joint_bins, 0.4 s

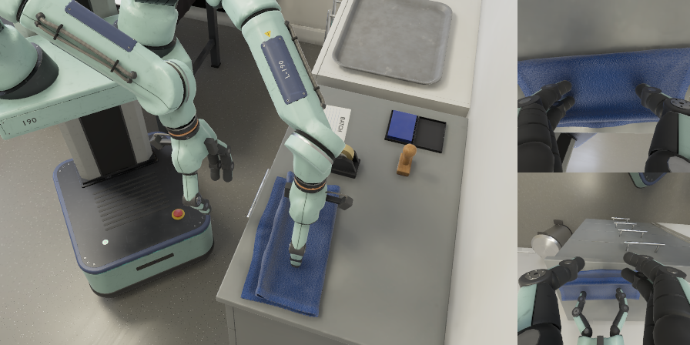R joints -28 52 7 87 -39 50 -98, 607 138 260, 14 18 -97, -71 70 3, 65, tips 0 -44 177, 15 43 178, -15 43 178. L joints -4 58 -16 62 -27 70 119, 745 284 187, 0 0 -100, 76 -65 0, 109, tips 0 67 177, 15 -65 178, -15 -65 178. Torso joints 496. Camera 1215 -55 1094, -57 28 -78, 44 90 0

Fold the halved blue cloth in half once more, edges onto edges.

128 124 127 135 128 122 133 109 128 128 128 128 128 128 128 128 128 129 130 128 129 129 125 129 184 128 128 128 128 128 128 128 128 128 128
